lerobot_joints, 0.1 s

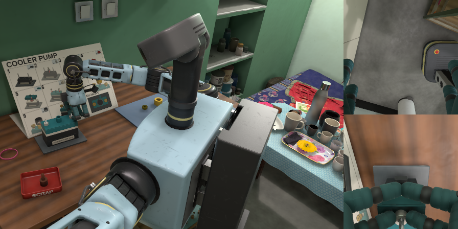R joints 74 37 -69 78 -105 98 65, 556 -217 83, 0 -1 -100, -89 45 0, 0, tips 19 -5 109, 19 7 108, -19 13 108, -19 -13 108. L joints 30 119 -26 111 -64 87 -83, 337 471 221, 0 0 -100, 0 -100 0, 112, tips 19 66 131, 19 -66 131, -19 -66 131, -19 66 131. Torso joints 636. Base. Camera -160 576 811, 32 -78 -55, -89 -44 11
{"right_j1.pos": 73.7, "right_j2.pos": 37.0, "right_j3.pos": -68.7, "right_j4.pos": 78.4, "right_j5.pos": -105.4, "right_j6.pos": 98.2, "right_j7.pos": 64.6, "right_grip.pos": 0, "right_thumb_x.pos": 18.6, "right_thumb_y.pos": -5.4, "right_thumb_z.pos": 108.5, "right_index_x.pos": 18.6, "right_index_y.pos": 7.0, "right_index_z.pos": 108.2, "right_middle_x.pos": -18.6, "right_middle_y.pos": 13.1, "right_middle_z.pos": 108.4, "right_ring_x.pos": -18.6, "right_ring_y.pos": -13.0, "right_ring_z.pos": 108.3, "left_j1.pos": 30.4, "left_j2.pos": 119.1, "left_j3.pos": -26.4, "left_j4.pos": 111.4, "left_j5.pos": -64.2, "left_j6.pos": 87.5, "left_j7.pos": -83.3, "left_grip.pos": 100, "left_thumb_x.pos": 18.6, "left_thumb_y.pos": 66.1, "left_thumb_z.pos": 131.0, "left_index_x.pos": 18.6, "left_index_y.pos": -66.1, "left_index_z.pos": 131.0, "left_middle_x.pos": -18.6, "left_middle_y.pos": -66.1, "left_middle_z.pos": 131.0, "left_ring_x.pos": -18.6, "left_ring_y.pos": 66.1, "left_ring_z.pos": 131.0, "t1.pos": 636.5, "forward.pos": 0.0, "left.pos": 0.0, "turn_left.pos": 0.0}

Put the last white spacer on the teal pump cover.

{"right_j1.pos": 73.8, "right_j2.pos": 36.9, "right_j3.pos": -68.8, "right_j4.pos": 78.2, "right_j5.pos": -105.5, "right_j6.pos": 98.2, "right_j7.pos": 64.6, "right_grip.pos": 0, "right_thumb_x.pos": 18.6, "right_thumb_y.pos": -3.9, "right_thumb_z.pos": 107.6, "right_index_x.pos": 18.6, "right_index_y.pos": 4.5, "right_index_z.pos": 106.6, "right_middle_x.pos": -18.6, "right_middle_y.pos": 10.1, "right_middle_z.pos": 107.0, "right_ring_x.pos": -18.6, "right_ring_y.pos": -9.8, "right_ring_z.pos": 106.7, "left_j1.pos": 30.4, "left_j2.pos": 119.1, "left_j3.pos": -26.4, "left_j4.pos": 111.4, "left_j5.pos": -64.2, "left_j6.pos": 87.5, "left_j7.pos": -83.3, "left_grip.pos": 100, "left_thumb_x.pos": 18.6, "left_thumb_y.pos": 66.1, "left_thumb_z.pos": 131.0, "left_index_x.pos": 18.6, "left_index_y.pos": -66.2, "left_index_z.pos": 131.0, "left_middle_x.pos": -18.6, "left_middle_y.pos": -66.2, "left_middle_z.pos": 131.0, "left_ring_x.pos": -18.6, "left_ring_y.pos": 66.2, "left_ring_z.pos": 131.0, "t1.pos": 636.4, "forward.pos": 0.1, "left.pos": 0.0, "turn_left.pos": 0.0}
